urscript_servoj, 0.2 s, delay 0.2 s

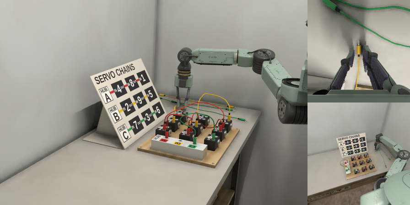R joints 64 109 -96 79 -71 88 90, 764 -248 32, 0 0 -100, -98 -21 0, 22. Torso joints 600. Base. Camera 175 1448 604, 38 -87 -30, -91 -41 3
servoj([1.1239, 1.8981, -1.6823, 1.3703, -1.2317, 1.5323, 1.5755])
rq_move(208)
set_torso([0.600])
set_base([0.000, 0.000, 0.0000])

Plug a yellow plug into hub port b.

servoj([1.1258, 1.8840, -1.6940, 1.3822, -1.2437, 1.5137, 1.5812])
set_base([0.000, 0.000, -0.0001])
